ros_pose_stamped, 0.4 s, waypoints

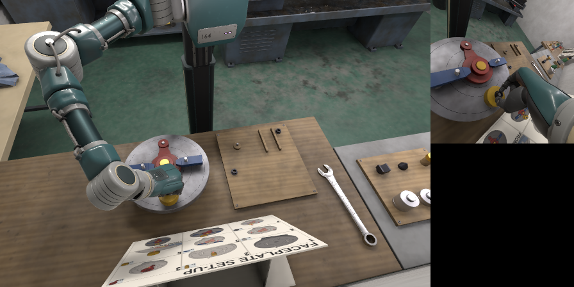R 533 -257 113, 0 -1 -100, -44 90 -1, 5, tips 15 33 123, 16 60 124, 7 45 62, -10 43 56, -22 42 51. Base. Camera 840 -230 734, -55 19 -82, 30 95 2
pose: {position: {x: 0.5326, y: -0.2572, z: 0.1126}, orientation: {x: 0.226, y: -0.974, z: 0.004, w: 0.001}}
gripper: {position: 0.0049}
thumb: {thumb_x: 0.0153, thumb_y: 0.0328, thumb_z: 0.1235}
index: {index_x: 0.0157, index_y: 0.0602, index_z: 0.1241}
middle: {middle_x: 0.0067, middle_y: 0.0454, middle_z: 0.0623}
ring: {ring_x: -0.0099, ring_y: 0.0426, ring_z: 0.0557}
little: {little_x: -0.0221, little_y: 0.0421, little_z: 0.0509}
base: {forward: 0.0000, left: 0.0000, turn_left: 0.000}

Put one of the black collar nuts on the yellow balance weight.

pose: {position: {x: 0.5322, y: -0.2579, z: 0.1119}, orientation: {x: -0.188, y: -0.982, z: 0.001, w: -0.001}}
gripper: {position: 0.0000}
thumb: {thumb_x: 0.0159, thumb_y: 0.0408, thumb_z: 0.1212}
index: {index_x: 0.0166, index_y: 0.0517, index_z: 0.1214}
middle: {middle_x: 0.0066, middle_y: 0.0446, middle_z: 0.0631}
ring: {ring_x: -0.0099, ring_y: 0.0428, ring_z: 0.0554}
little: {little_x: -0.0216, little_y: 0.0413, little_z: 0.0513}
base: {forward: 0.0000, left: 0.0001, turn_left: 0.000}
